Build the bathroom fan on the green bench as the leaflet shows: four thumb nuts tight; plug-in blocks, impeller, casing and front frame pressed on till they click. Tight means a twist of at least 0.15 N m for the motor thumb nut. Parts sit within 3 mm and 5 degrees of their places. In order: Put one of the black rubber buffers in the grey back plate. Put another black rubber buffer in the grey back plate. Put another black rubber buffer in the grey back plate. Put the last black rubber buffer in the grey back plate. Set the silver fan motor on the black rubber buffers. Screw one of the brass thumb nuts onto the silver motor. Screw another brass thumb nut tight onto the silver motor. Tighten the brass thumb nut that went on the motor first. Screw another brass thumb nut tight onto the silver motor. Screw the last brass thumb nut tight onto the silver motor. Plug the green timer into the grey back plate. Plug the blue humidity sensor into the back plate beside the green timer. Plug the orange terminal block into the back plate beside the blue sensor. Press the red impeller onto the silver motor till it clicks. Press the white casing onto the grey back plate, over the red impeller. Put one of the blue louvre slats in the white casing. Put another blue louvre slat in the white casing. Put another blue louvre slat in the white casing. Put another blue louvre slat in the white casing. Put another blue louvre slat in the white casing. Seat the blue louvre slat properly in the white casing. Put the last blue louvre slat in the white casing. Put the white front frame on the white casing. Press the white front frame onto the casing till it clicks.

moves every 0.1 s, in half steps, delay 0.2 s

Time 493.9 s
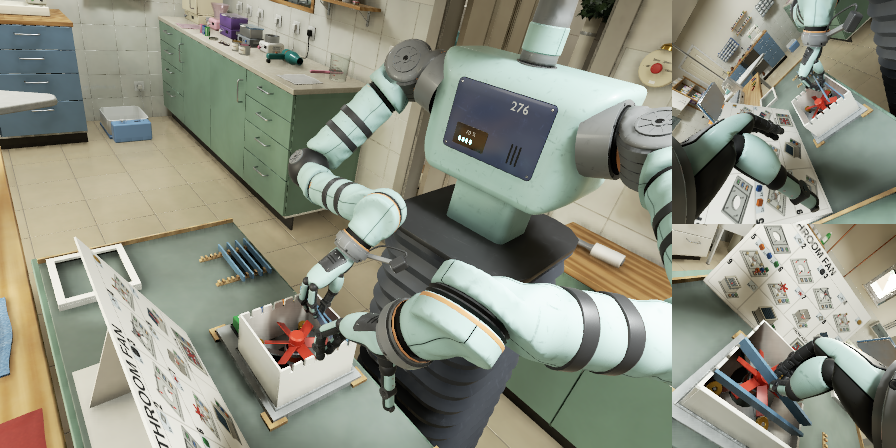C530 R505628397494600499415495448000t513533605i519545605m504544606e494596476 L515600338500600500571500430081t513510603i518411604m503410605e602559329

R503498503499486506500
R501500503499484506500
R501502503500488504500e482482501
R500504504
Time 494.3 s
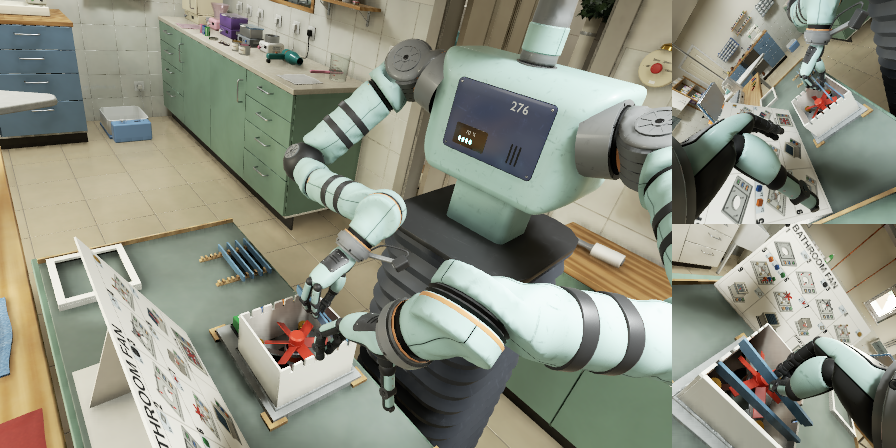C530 R505629397489599498422490439000t513533605i518545606m504544606e491594477 L515600338500600500571500430081t513510603i518411604m503410605e602559329

R501504503
R501504503
hold
R501500503
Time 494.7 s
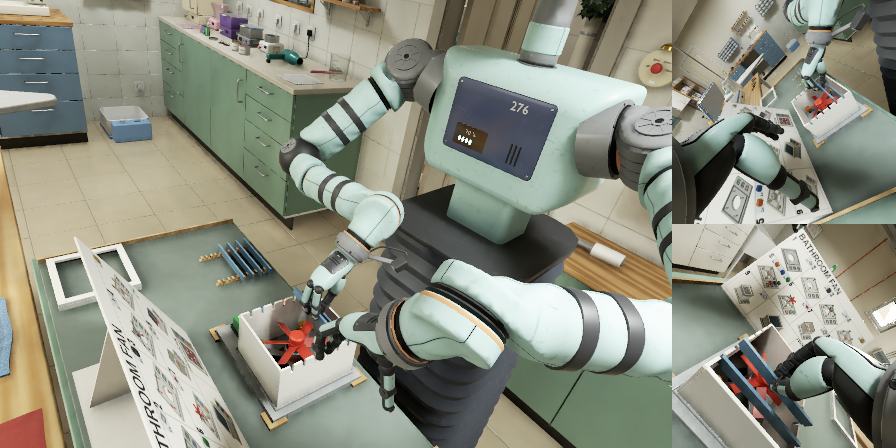C530 R505630397487599497425488435000t513533605i518545606m504544606e489592478 L515600338500600500571500430081t513510603i518411604m503410605e602559329

hold
hold
R502498501499500502500
hold
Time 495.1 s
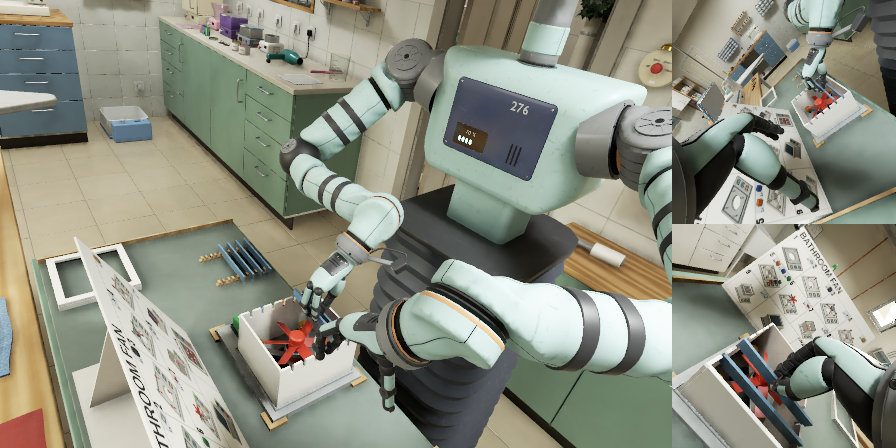C530 R505631397487599497425488435000t513533605i518545606m504544606e489592478 L515600338500600500571500430081t513510603i518411604m503410605e602559329

hold
hold
R501496503499498497500
R501500503
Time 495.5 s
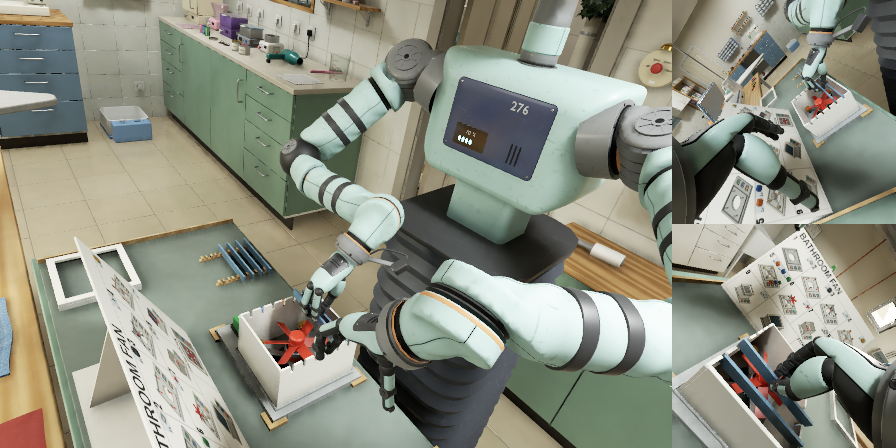C530 R505631397486599497425488435000t513533605i518545606m504544606e490592478 L515600338500600500571500430081t513510603i518411604m503410605e602559329

R501504503
R501506503
R501508503
R501508503
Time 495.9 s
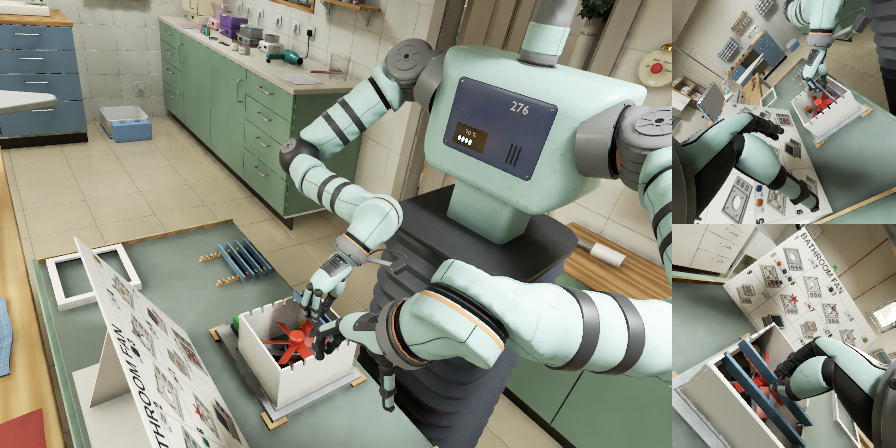C530 R505632397487599497426488434000t513533605i518545606m504544606e489592478 L515600338500600500571500430081t513510603i518411604m503410605e602559329

R501508503
R502506501
R502504501
hold
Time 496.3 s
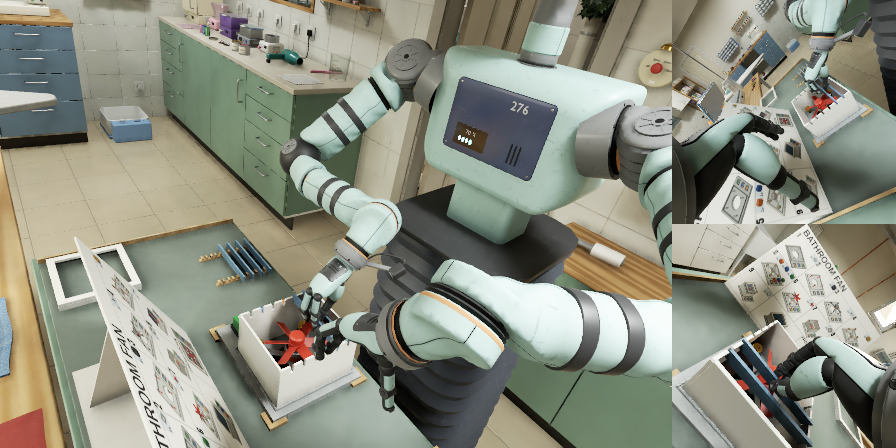C530 R505634397487599497426488434000t513533605i518545606m504544606e489592478 L515600338500600500571500430081t513510603i518411604m503410605e602559329

R501498503
hold
hold
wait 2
R500498504
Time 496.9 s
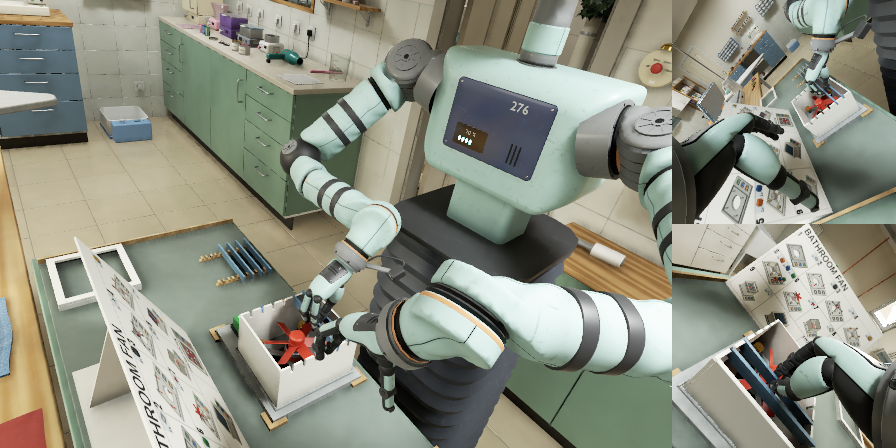C530 R505635397487599497426488434000t513533605i518545606m504544606e490592478 L515600338500600500571500430081t513510603i518411604m503410605e602559329

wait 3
R501496503t500506498i499496499m500497498
Rt500501500i500499500m500499500
Rt500499500i500501500m500501500
Rt500498500i500502500m500501500
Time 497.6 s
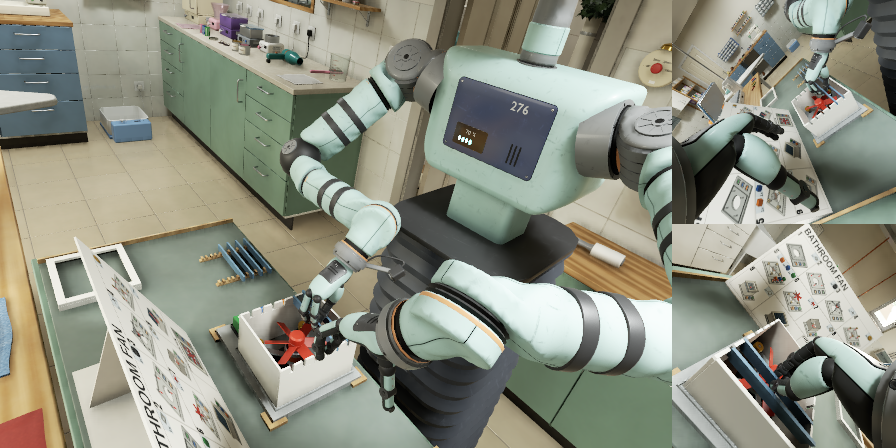C530 R505635397487599497426488434000t513533605i518545606m504544606e490592479 L515600338500600500571500430081t513510603i518411604m503410605e602559329

Ri500502499m500502499
Rt500497500i500503500m500503500
Rt500495500i500505500m500507500
Rt500497500i500504500m500505500
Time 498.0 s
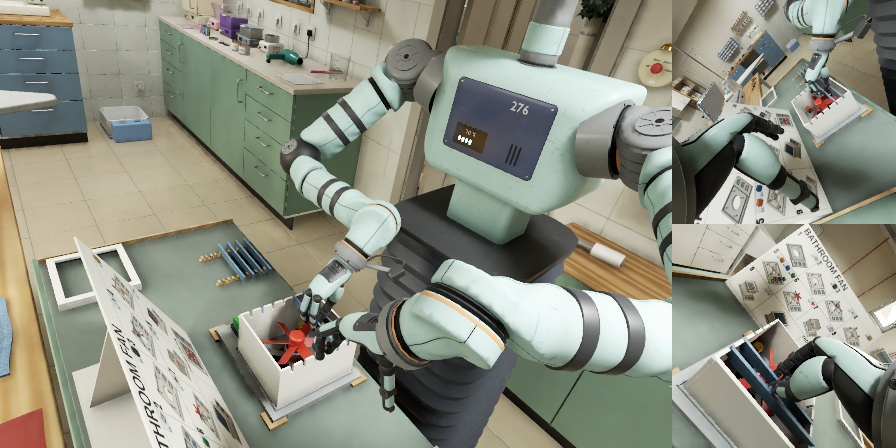C530 R505635397487599497426488434003t513530605i518547606m504546606e490592479 L515600338500600500571500430081t513510603i518411604m503410605e602559329

Rt499496500m500503499
hold
Rt499496500
Ri499500500
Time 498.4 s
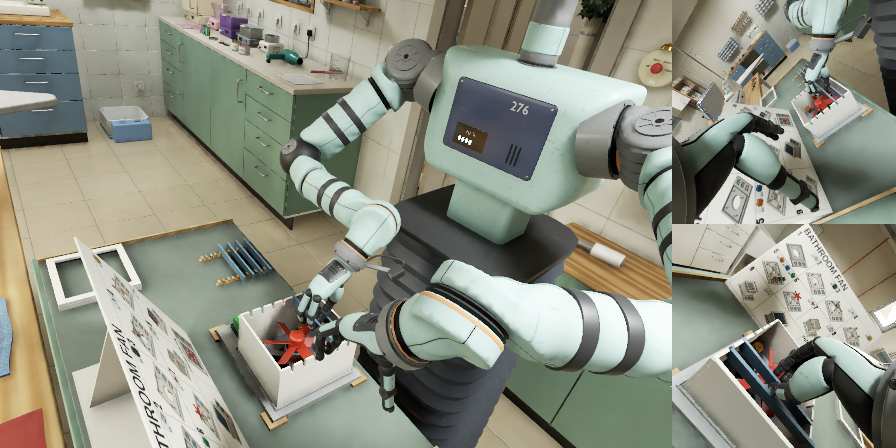C530 R505635397487599497426488434010t513529604i518552606m504552606e490592479 L515600338500600500571500430081t513510603i518411604m503410605e602559329

R501490503t499495501
R503476503t499494501
R504472506501502498500e495496498
R507480510500504496500t500501500
R509488510501506492500
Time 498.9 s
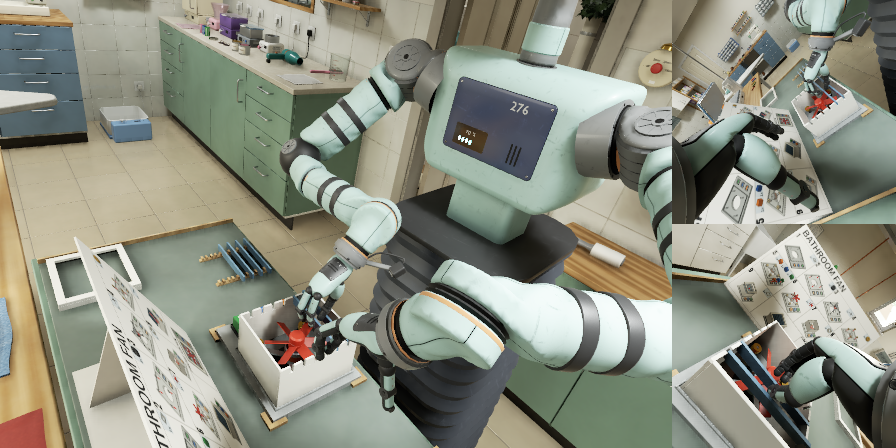C530 R505633397487599497426488434013t513526604i518552606m504552605e489592479 L515600338500600500571500430081t513510603i518411604m503410605e602559329

R509494510502506490500
R510498511501508492500t500502500
R510498511501508492500
R510500511501506492500
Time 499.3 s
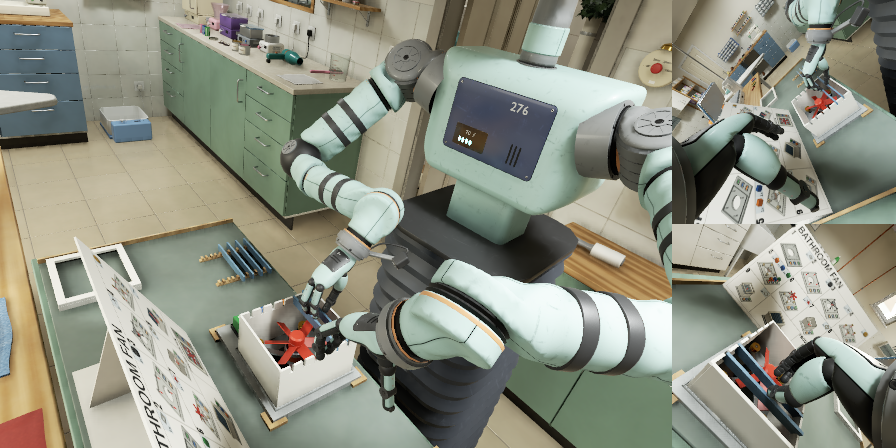C530 R507630399493600498423493437013t512526605i517552606m504552605e490593479 L515599338500600500571500430081t513510603i518411604m503410605e602559329

R509506510501506492500
R505508509
R502508505501502498500
R501506503
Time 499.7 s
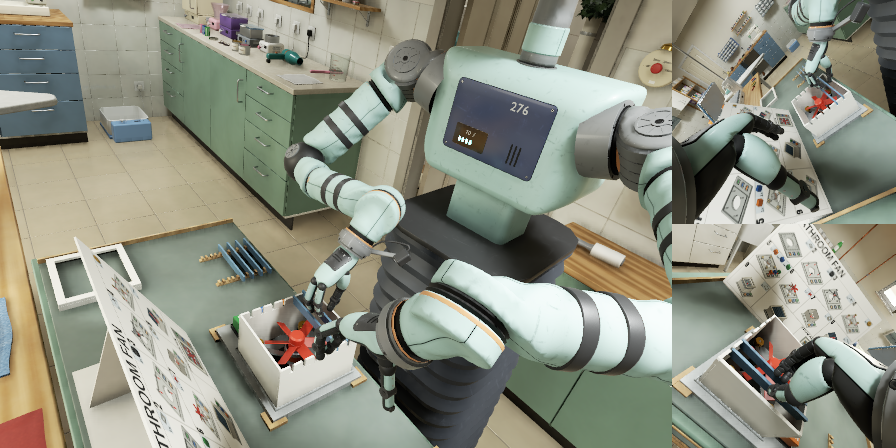C530 R509631401499600499419499441012t512527605i517552606m504552605e492595480 L515599338500600500571500430081t513510603i518411604m503410605e602559329

hold
hold
hold
R501502503
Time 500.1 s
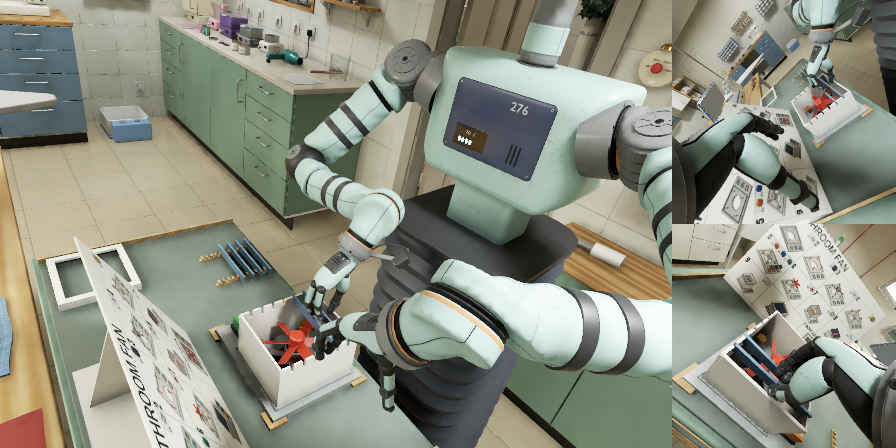C530 R509632401500600500419500442012t512528605i517552606m504552605e493596481 L515600338500600500571500430081t513510603i518411604m503410605e602559329

R501506503
R501506503t500499500
R501504503
Rt500497500
Rt500496501m499501501
